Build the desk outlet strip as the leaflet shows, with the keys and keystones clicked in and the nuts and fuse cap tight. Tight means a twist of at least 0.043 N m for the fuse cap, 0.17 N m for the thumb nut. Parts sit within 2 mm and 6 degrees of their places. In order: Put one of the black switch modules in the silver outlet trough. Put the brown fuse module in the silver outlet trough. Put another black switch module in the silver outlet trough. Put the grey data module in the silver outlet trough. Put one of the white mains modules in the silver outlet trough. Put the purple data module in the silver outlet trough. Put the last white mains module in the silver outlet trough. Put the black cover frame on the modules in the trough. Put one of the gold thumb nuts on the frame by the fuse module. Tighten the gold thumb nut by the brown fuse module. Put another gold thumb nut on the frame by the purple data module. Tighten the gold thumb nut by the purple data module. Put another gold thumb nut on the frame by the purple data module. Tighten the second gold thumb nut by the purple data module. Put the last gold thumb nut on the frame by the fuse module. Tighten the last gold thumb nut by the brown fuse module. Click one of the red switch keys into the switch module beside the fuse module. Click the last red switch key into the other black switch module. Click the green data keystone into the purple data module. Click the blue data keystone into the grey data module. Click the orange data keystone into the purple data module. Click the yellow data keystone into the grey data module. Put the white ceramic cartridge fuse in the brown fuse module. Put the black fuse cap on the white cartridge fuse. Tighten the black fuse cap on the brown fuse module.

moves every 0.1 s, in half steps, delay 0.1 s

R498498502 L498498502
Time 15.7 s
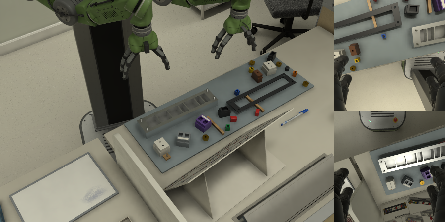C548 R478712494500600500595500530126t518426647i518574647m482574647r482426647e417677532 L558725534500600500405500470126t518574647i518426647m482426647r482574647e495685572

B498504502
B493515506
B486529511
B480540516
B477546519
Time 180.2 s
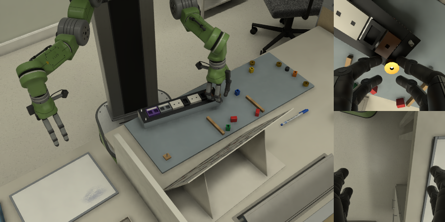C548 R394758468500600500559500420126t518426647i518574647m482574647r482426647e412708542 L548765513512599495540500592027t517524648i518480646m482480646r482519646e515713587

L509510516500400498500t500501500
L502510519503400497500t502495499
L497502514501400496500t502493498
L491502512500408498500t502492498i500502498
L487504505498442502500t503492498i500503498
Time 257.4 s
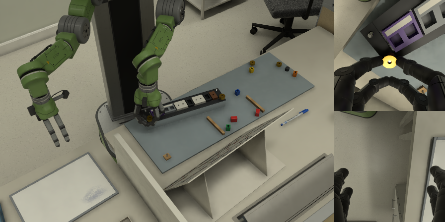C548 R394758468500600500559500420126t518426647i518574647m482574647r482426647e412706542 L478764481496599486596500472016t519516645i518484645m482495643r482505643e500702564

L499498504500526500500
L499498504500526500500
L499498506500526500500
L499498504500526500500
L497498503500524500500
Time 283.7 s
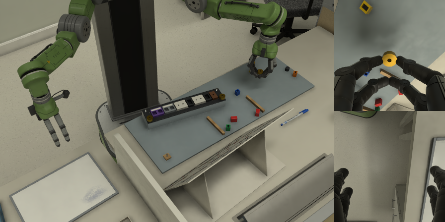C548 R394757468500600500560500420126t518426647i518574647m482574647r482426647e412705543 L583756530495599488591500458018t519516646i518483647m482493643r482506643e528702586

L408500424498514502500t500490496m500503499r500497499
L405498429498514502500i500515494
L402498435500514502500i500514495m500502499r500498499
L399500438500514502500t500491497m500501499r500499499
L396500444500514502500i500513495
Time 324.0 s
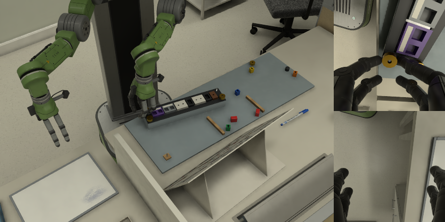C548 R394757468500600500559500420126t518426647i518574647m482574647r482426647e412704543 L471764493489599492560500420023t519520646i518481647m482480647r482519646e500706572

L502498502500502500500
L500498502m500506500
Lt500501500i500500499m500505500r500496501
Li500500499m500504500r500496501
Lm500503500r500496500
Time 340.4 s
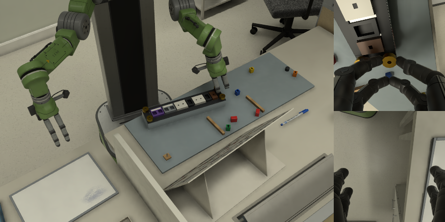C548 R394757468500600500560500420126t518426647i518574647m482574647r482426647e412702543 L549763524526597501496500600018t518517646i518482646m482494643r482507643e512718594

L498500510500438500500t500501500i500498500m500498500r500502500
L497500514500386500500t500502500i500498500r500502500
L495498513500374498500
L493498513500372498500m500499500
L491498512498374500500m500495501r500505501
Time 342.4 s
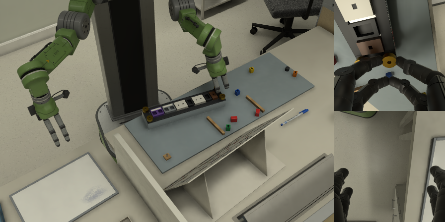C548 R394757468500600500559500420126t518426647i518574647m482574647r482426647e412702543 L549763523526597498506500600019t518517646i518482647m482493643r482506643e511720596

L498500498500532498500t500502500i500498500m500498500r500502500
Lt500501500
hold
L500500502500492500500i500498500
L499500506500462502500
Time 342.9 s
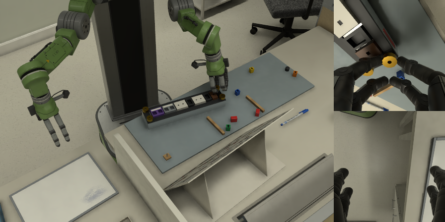C548 R394757468500600500560500420126t518426647i518574647m482574647r482426647e412702543 L549763523526596495519500598021t518519646i518482646m482491643r482508643e511721597

L498500508500428502500
L498498510500398502500i500498500e511482461
Re500502500 L497498512500382500500i500501500e512474458
L495498513500376500500i500502500
L491498512500374500500
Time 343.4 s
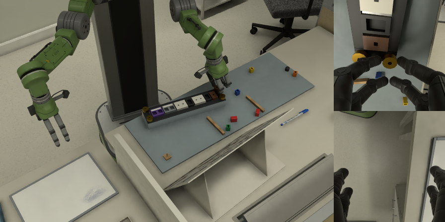C548 R394757468500600500560500420126t518426647i518574647m482574647r482426647e412702543 L548763525521597514446500584023t518519646i518480646m482491643r482508643e513717590

L489500512500374500500
L488498510500376500500t500499500i500501500m500493503r500507503
Re500502500 L488498506500386500500t500497500i500499500e514460483
L491498504500412500500t500499500i500503499m500497502r500502502
L500500502500492500500t500495498i500511496m500508497r500491497
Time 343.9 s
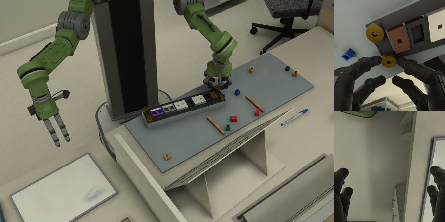C548 R394757468500600500559500420126t518426647i518574647m482574647r482426647e412702543 L544763527497597526401500489021t518518646i518481646m482486646r482514646e517703583

L508500502500574500500t500490496i500518493m500516493r500483493
Re500498498 L511500498498618500500t500488495i500518493m500517493r500483492e484548517
L511500496498626500500i500518493
L510498492500626500500t500488496i500518493r500489495
L508498490500626500500t500491497i500514495m500508496r500492496
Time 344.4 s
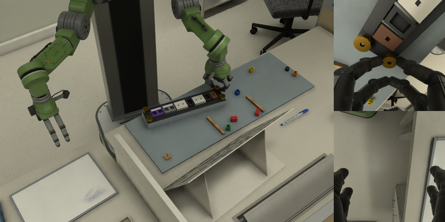C548 R394757468500600500560500420126t518426647i518574647m482574647r482426647e412702543 L547763526518597518429500570017t518516645i518483646m482494643r482505643e514713588

L507500487500626500500t500497499i500505499m500503499r500497499
L503500488500610500500t500500499i500499500m500499500r500501500
L500498498500528498500t500501500i500498500m500499500r500501500e498514508
L498500508500438500500m500499500r500501500
L495500513500386500500
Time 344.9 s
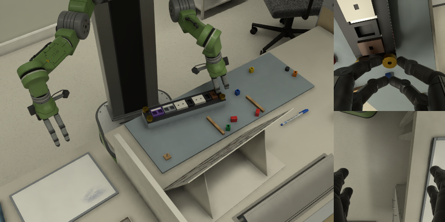C548 R394757468500600500559500420126t518426647i518574647m482574647r482426647e412702543 L548763524525597506477500597021t518518646i518482646m482492643r482507644e512719593

L493500515500374500500
L491498512500374498500t500499499e516454465
Re500504500 L490498510500374500500t500499501i500498501m500492503r500508503e509474479
L486498507498372500500t500499500i500502500m500497502r500503502
L487500503500388500500t500494498i500510497m500505499r500494498
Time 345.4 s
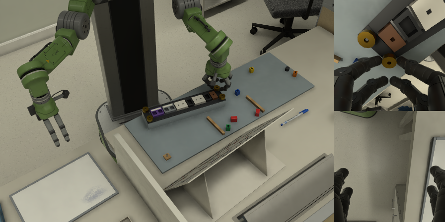C548 R394758468500600500560500420126t518426647i518574647m482574647r482426647e412702543 L545763527503597525401500513023t518518646i518480646m482488645r482512646e516708583

L498498502500472500500t500489495i500518493m500515493r500484493e505472495
L508498502500564500500t500489495i500519492m500516492r500483492
L512498501500616500500t500488496i500518493m500513494
L513498497500626500500
L512498492500626500500
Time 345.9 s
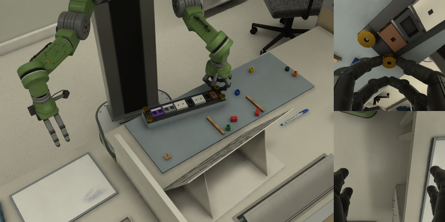C548 R394757468500600500560500420126t518426647i518574647m482574647r482426647e412702543 L547763527513597522415500552017t518516645i518483645m482494643r482505643e514710586

L508498490500626500500t500491497i500513495m500509496r500491496
L507500489500626500500t500497499i500504499m500503499r500497499
L504500491500610500500t500500499i500499500m500499500r500501500
L500498498500528500500t500501499i500498500m500499500r500501500e498520508
L498500508500438500500t500501500i500498500m500498500r500502500
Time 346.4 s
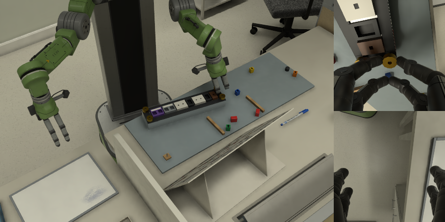C548 R394757468500600500559500420126t518426647i518574647m482574647r482426647e412702543 L549763524525597504484500599021t518518646i518481646m482492644r482507644e512719593

L495500511500386500500t500501500
L493498513500374500500
L489498512500372500500i500501500
L487498511500374500500t500502501i500501501m500493503r500508503e517452471
L488498508500374500500i500503501
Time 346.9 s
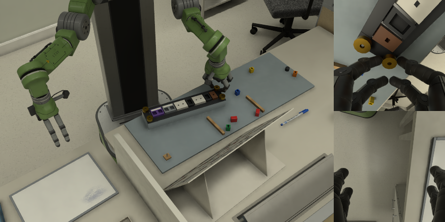C548 R394757468500600500560500420126t518426647i518574647m482574647r482426647e412702543 L546763527508597525406500534023t518519646i518481646m482490644r482509644e515708584

L489498504498390500500t500500501i500502499m500498501r500502501
L495500503500472500500t500493498i500510497m500509497r500490497
L506500501500564500500t500488496i500517493m500517493r500482493
Re500498500 L511500498500616500500t500488495i500518492m500518492r500482492e484550517
L511498496498628500500t500488496i500520492m500514494r500486494
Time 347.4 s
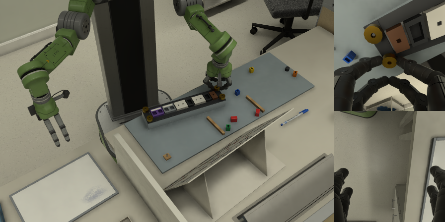C548 R394757468500600500559500420126t518426647i518574647m482574647r482426647e412701543 L546763527508597524405500532018t518517646i518483646m482494644r482505644e515708584

L510498492500628500500i500518493r500488495
L508498490500628500500t500492497i500514495m500509496r500491496
L507498489500628500500t500497499i500505499m500503499r500497499
L503498488500620500500t500500499i500499500m500499500r500500499
L502498492500578498500t500501500i500498500m500499500r500501500
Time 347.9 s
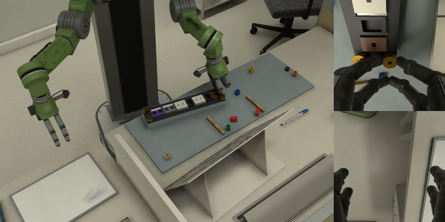C548 R394757468500600500559500420126t518426647i518574647m482574647r482426647e412701543 L549763524524597506476500597019t518517646i518483646m482493644r482506644e512718591

L500500498498532500500t500501499i500498499m500498499r500502499
hold
L502500502500500500500i500499500
L502498502500496498500
L501498504500474498500i500501500
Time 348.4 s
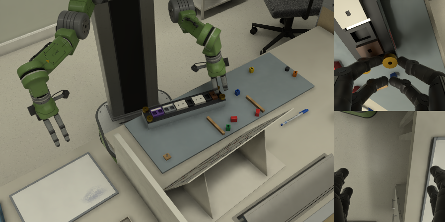C548 R394757468500600500559500420126t518426647i518574647m482574647r482426647e412701543 L549763523526597500499500600023t518519645i518481646m482491643r482508643e511721595

L500498508500446500500i500502500
L499498512500412500500e509476467
Re500508500 L497498514500388500500e513468462
L493498513500378500500
L489500512500376500500t500499500
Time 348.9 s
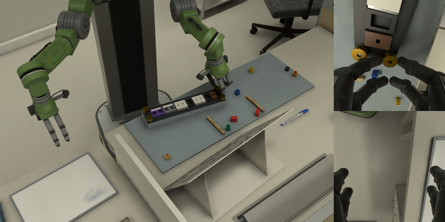C548 R394757468500600500560500420126t518426647i518574647m482574647r482426647e412702543 L548763526520597517437500578022t518520645i518481646m482491643r482508643e513716589

L488498510500374500500t500498500
L488498508500378500500t500500501m500493503r500508503
L489498504500396500500t500502501m500494503r500506503
L491498502500430500500t500497499i500506498m500502500r500498500
Re500498498 L502500502498506500500t500491497i500514495m500513495r500487495e498510502
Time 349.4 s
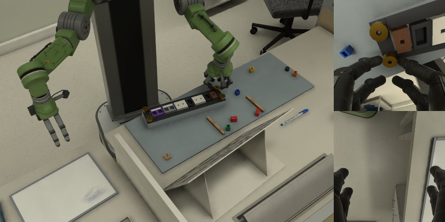C548 R394757468500600500560500420126t518426647i518574647m482574647r482426647e412702543 L544763527496596526401500485022t518520646i518482646m482487646r482513646e517702582

L508500502498578500500t500487495i500519493m500519492r500481492
L513500499500618500500m500514494
L513498497500628500500t500488496i500518493m500512495
L512498492500628500500
L508500492500628500500t500491497i500514495m500509496r500491496
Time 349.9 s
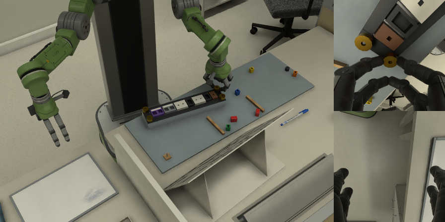C548 R394757468500600500560500420126t518426647i518574647m482574647r482426647e412702543 L547763526515597521420500560017t518517645i518484645m482494643r482505643e515710585

L507500489500628500500t500497499i500505499m500503499r500497499
L504500491500610500500t500501500i500499500m500499500r500501500
L500500500500528498500i500499500m500498500
L498500510500436500500t500501499i500499499r500501499
L495500513500386500500
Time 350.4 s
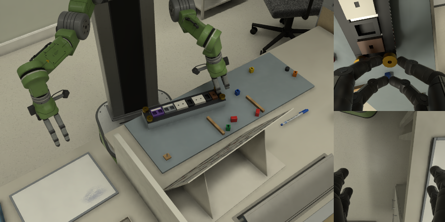C548 R394757468500600500559500420126t518426647i518574647m482574647r482426647e412702543 L548763525524597509465500594021t518519646i518482646m482492644r482507644e512717591

L495498513500374500500t500501500
L489498512500374500500
L488498510500374500500t500501501m500497502r500504503
L486498507500374500500t500495499i500508498m500503499r500498500
L489498504500390500500t500490497i500515495m500512495r500489496e516462485
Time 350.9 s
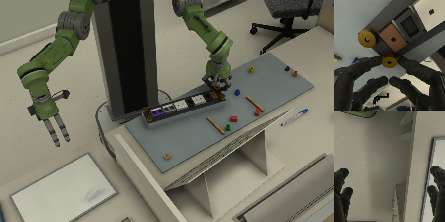C548 R394757468500600500560500420126t518426647i518574647m482574647r482426647e412702543 L545763527503597526401500511022t518520646i518482645m482491645r482509645e516703583

L497498503500472500500t500488496i500518494m500515493r500485493
L506500501500562500500t500489496i500518493m500514494r500486494
L510500500500616500500t500488495
L513500499500626500500
L511500496500628500500t500488496i500518493
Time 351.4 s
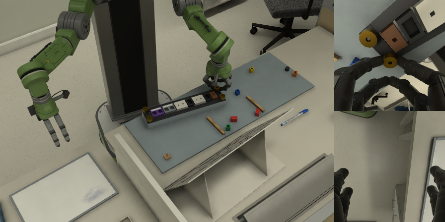C548 R394757468500600500559500420126t518426647i518574647m482574647r482426647e412702543 L546763527510597524409500541018t518518645i518484645m482495644r482506644e516705584

L510500494500626500500t500491497i500514495m500510495r500490495
L508500492500626500500t500497500i500505499m500503499r500496499
L506500491500610500500t500501500i500499500m500499500r500501500
L502500498500528500500t500501500i500499500m500499500r500501500
L500500510500438500500t500501499i500499499m500499499r500501499e508498475
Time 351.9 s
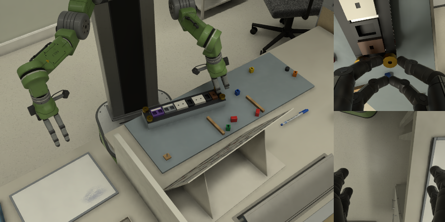C548 R394757468500600500559500420126t518426647i518574647m482574647r482426647e412702543 L549763524525597505482499598022t519519646i518482646m482493644r482507645e512716593

Re500504500 L495500513500386498500e514480458
L493500513500374498500
L490498510500372500500t500499500i500501500
L488498510498374500500t500500501i500499502m500492503r500508503
L488496508498374500500t500498501i500497502
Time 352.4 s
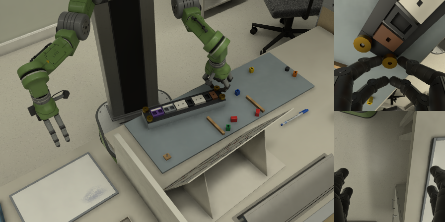C548 R394758468500600500560500420126t518426647i518574647m482574647r482426647e412702543 L546763527508597525405500532023t519519645i518481646m482491644r482509644e515707584

L488498506500390500500t500498501
Re500498498 L498498502500472500500t500496501i500498500e506494493
L508500500500564500500t500498499i500506498m500504499r500495498
L513500499500616500500t500493497i500514496m500512496r500487495
L513498497500626500500t500488495i500521493m500519492r500480492
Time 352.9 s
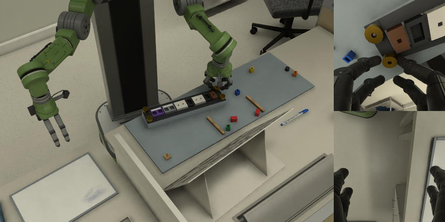C548 R394757468500600500559500420126t518426647i518574647m482574647r482426647e412702543 L546763527508597525405500531019t519518646i518483646m482489645r482511645e515706584

L512500494500626500500t500488495i500518493m500516493r500484493
L510500492500626500500t500491496i500513495m500508496r500492496
L508500492500626500500t500497499i500504499m500502499r500499499
L504498491500618500500t500501500i500499500m500498501r500503501
L503498495500578500500t500502500i500498500m500497501r500503501
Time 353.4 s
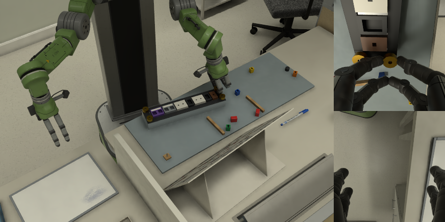C548 R394757468500600500559500420126t518426647i518574647m482574647r482426647e412702543 L549763524525597507474500597019t519518646i518483646m482493644r482506643e512716591

L502500498t500502500i500498500m500497501r500503501
L502500500500506500500r500502500
Lm500498500
hold
L499500504500492500500i500501500
L496500507500452500500i500502500e504498480
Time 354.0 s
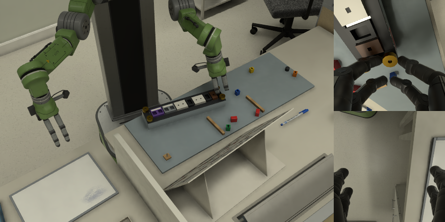C548 R394757468500600500560500420126t518426647i518574647m482574647r482426647e412702543 L549763523526597501497500600023t519520646i518481646m482489644r482509644e511719595

L495498511500406500500m500498500r500502500e510486465
L495498513500380500500t500498500
L493498513500376500500
L489500512500374500500
L488498510500374500500t499500500i500500501m500496502r500505503
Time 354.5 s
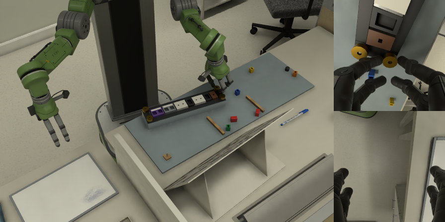C548 R394758468500600500559500420126t518426647i518574647m482574647r482426647e412701543 L548763526518597519429500571022t519519646i518482646m482488644r482511644e514713587

L488498508500374500500t500496499i500507498m500503500r500498501
L488498506500392498500t500490496i500515494m500511496r500490496
Re500498498 L497498503500474500500t500486494i500520491m500517492r500483492e503496497
Re500506498 L506498501500562500500t500487495m500514494e498510502
L511498498498614500500t500487495i500519493r500490496
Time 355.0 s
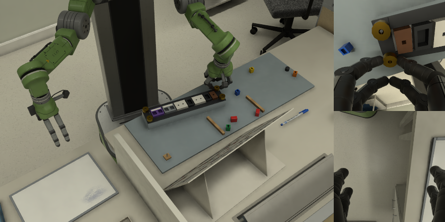C548 R394757468500600500559500420126t518426647i518574647m482574647r482426647e412702543 L545763528500596527400500501018t519517646i518484646m482494642r482506642e516703583

L513498497498624500500
L512498492500626500500
L508500490500626500500t500490497i500514495m500507497r500493497
L507500489500626500500t500497499i500505498m500503499r500498499
L504500491500610500500t500500499i500499500m500499500r500501500
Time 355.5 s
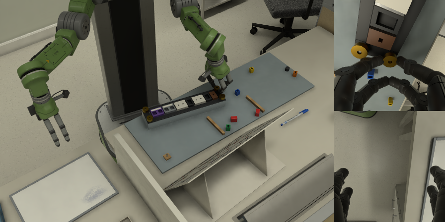C548 R394757468500600500560500420126t518426647i518574647m482574647r482426647e412702543 L548763525522597515445500583018t519517646i518484646m482494643r482505643e513712590

L500500500500528500500t500501500i500498500r500501500
L498500510500438500500t500501500m500498500r500501500
L493500513500386500500t500501500
L493498513500376500500
L492498510500374500500
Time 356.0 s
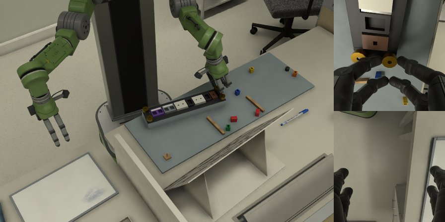C548 R394757468500600500559500420126t518426647i518574647m482574647r482426647e412702543 L548763526520597516437500578022t519519646i518481646m482492643r482507643e513709588

L490498510500374500500t500498500i500499500m500493503r500508503
L486498507500374500500t500497500
L487498505500392500500t500497501m500494503r500507503
L498498502500474500500t500498500i500505499m500502500r500497500
L508498500500562500500t500494497i500513496m500512496r500488496
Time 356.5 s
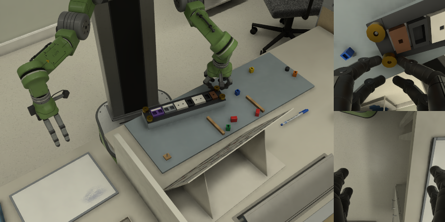C548 R394757468500600500560500420126t518426647i518574647m482574647r482426647e412702543 L544763527497596526401500489022t519518647i518480646m482485646r482515646e517699582

L513500499500614500500t500488495i500520493m500519492r500481492
L513500499500624500500t500487494i500519492r500484492
L511500496500626500500t500486495i500518493m500512494r500487494
L510500494500626500500t500490496i500514495m500509496r500491496
L508500492500626500500t500497499i500505499m500503499r500497499
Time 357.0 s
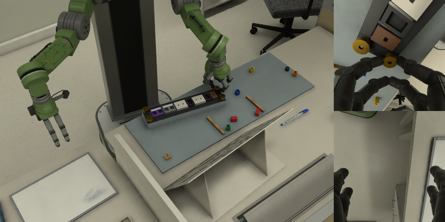C548 R394757468500600500559500420126t518426647i518574647m482574647r482426647e412702543 L548763526518597519428500569017t519517646i518484646m482494643r482505643e514707588

L504500491500610500500t500501500i500499500m500499500r500501500
L502500498500528500500t500502500m500499500r500502500
L498500508500438500500t500503500i500499500m500498500r500502500
L495500513500386500500
L493498513500376500500
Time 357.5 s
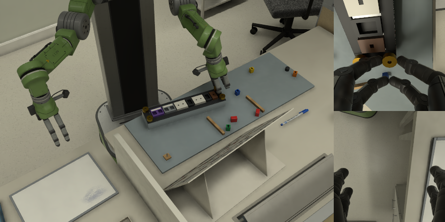C548 R394757468500600500559500420126t518426647i518574647m482574647r482426647e412702543 L548763525523597512456500590023t519520646i518481646m482492644r482508644e513709590

L491498512500374500500i500500499
L488498510500374500500t499499501i500502500m500493503r500507503
L486498507500374500500t499497501i500503500
L487498505500392500500t499496500i500499500
L498498502500474500500t500499499i500501499m500501500r500500501
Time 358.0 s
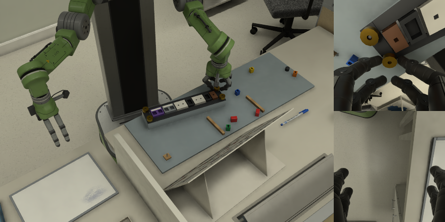C548 R394757468500600500560500420126t518426647i518574647m482574647r482426647e412702543 L545763527503596526401500511023t519520647i518481647m482487646r482512646e516699583

L508500502500562500500t500495498i500508497m500509497r500491497
L513500499498612500500t500490496i500516494m500517493r500484493
L513500497500624500500t500487495i500520492m500518491r500481491
L512498494500628500500m500513494r500487494
L510498492500626500500t500490497i500514495m500509496r500491496
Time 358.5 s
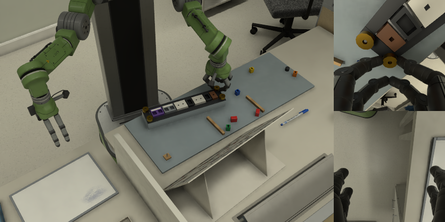C548 R394757468500600500559500420126t518426647i518574647m482574647r482426647e412702543 L547763526516597521420500561018t518517646i518484646m482494643r482506643e514704588

L507500489500626500500t500497499i500505499m500503499r500497499
L504498491500616500500t500501500i500499500m500499500r500501500
L501498494500576500500t500501500i500498500m500498500r500502500
Lt500502500i500498500m500498500r500502500
L500500500500506500500
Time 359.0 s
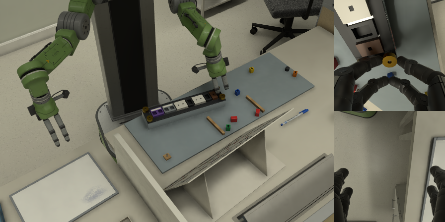C548 R394757468500600500559500420126t518426647i518574647m482574647r482426647e412702543 L549763524526597502495500600022t519519646i518481646m482493644r482507644e511711596

Lr500501500
hold
L502500502500496500500
L501498506500474500500i500502500
L500498508500446500500i500501500m500495501r500505501
